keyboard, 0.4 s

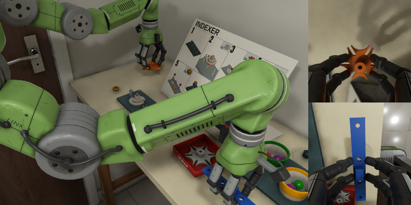R 157 474 363, -1 100 0, -82 -1 -58, 18, tips 18 -17 145, 18 16 145, -18 17 145, -18 -17 145. L -20 492 1009, 0 100 0, 80 0 61, 37, tips 19 26 146, 18 -27 147, -18 -26 147, -18 27 147. Base. Camera 569, -1 56 83, 100 1 0

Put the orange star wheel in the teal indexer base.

R> a2 r1 s1 x14 L> a35 r5 s47 q42 x15 thumb 0 -4 -2 index 0 5 -3 middle 0 5 -2 ring 0 -6 -3
